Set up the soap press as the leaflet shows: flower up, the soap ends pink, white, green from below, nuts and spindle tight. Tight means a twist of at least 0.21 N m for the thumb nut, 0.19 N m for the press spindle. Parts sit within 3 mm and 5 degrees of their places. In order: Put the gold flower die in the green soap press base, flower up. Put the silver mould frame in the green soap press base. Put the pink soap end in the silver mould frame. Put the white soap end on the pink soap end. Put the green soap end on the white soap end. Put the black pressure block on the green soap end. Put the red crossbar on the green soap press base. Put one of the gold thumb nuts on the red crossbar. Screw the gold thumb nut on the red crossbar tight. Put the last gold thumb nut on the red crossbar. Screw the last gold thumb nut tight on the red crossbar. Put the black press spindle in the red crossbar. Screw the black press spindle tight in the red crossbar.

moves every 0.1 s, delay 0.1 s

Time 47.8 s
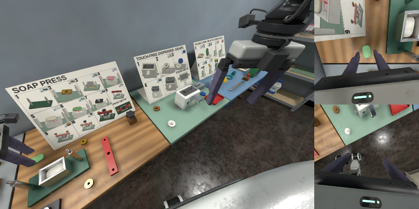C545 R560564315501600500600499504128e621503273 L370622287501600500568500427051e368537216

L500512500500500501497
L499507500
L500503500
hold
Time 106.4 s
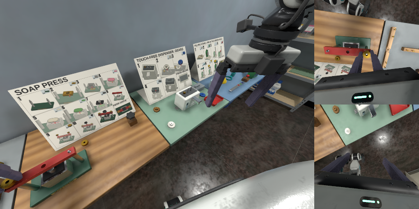C545 R560567315501600500600499504128e621504273 L390600263500600499429499430029e368541194

L500500501500517499500
L500500501500510500500
hold
hold
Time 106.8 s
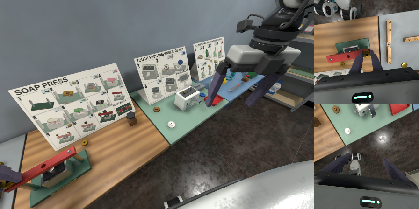C545 R560567315501600500600499504128e621504273 L390600264500600499419499442028e368542194

L500500501500504500500
L500500501500507500500
L500500501500506500500
hold
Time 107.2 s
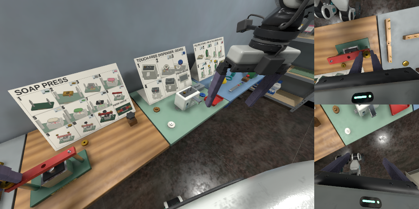C545 R560567315501600500600499504128e621504273 L389600264500600499415499447028e368542194

hold
L501500501501503500500
L501500501501506500500
hold
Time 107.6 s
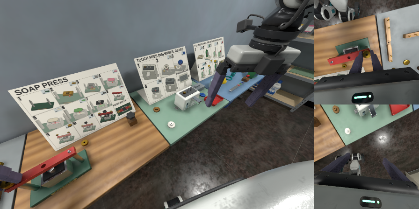C545 R560567315501600500600499504128e621504273 L389600264500600499413499450028e368542194

hold
L501500501500501500515
hold
hold
hold
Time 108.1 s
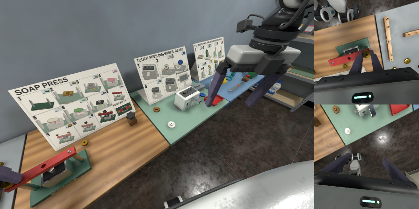C545 R560567315501600500600499504128e621504273 L390600264500600499413500452041e368542194

hold
L499500499
hold
hold
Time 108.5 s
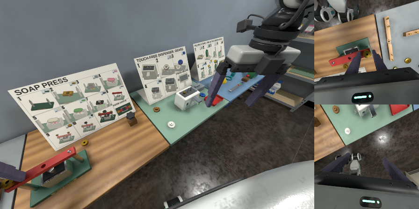C545 R560567315501600500600499504128e621504273 L390600264500600499412499452043e368541194

hold
L500491500
L501482502500499500500
L502481511500494500500
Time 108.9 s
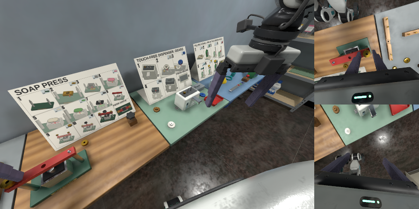C545 R560567315501600500600499504128e621504273 L390596264500600500413500451043e368541195

L504487520500486500503
L506497530500475499500e498501534
L508505535500465500500e500502538
L508508533500461500500e502502536
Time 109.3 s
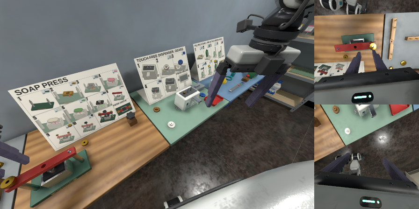C545 R560567315501600500600499504128e621504273 L392594276500600499436500424043e367542209

L507509529500460500500
L506510525501459500500
L507512522501459500500
L508512520500459500500
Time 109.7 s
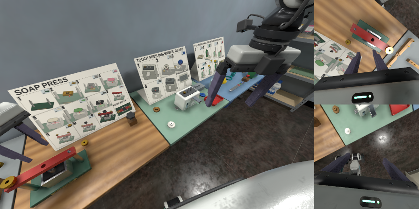C545 R560567315501600500600499504128e621504273 L396599287501600500492500400046e368544220

L510512518500459500500
L510512516501459501500
L510511515501459501500e504501514
L511511515500459500500
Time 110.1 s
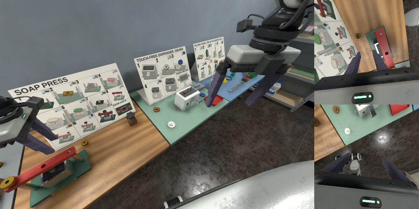C545 R560566315501600500600499504128e621504273 L402604294500600500553500415046e370546228

L513512516500459500500
L515514516500459500500
L515515517501460500500
L516518518501461500500
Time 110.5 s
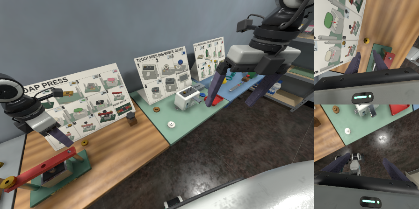C545 R560567315501600500600499504128e621504273 L408610302500600500592500462046e374549236

L516520518500465500500
L511520513500478500500
L505518507501491500500
L502512503
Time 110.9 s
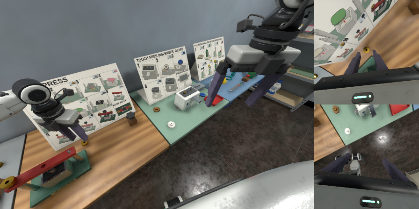C545 R560567315501600500600499504128e621504273 L413618309500600500600500496046e377554242

hold
L500500500500500500500
hold
Re499505499 L500500500e500505500
L499506500
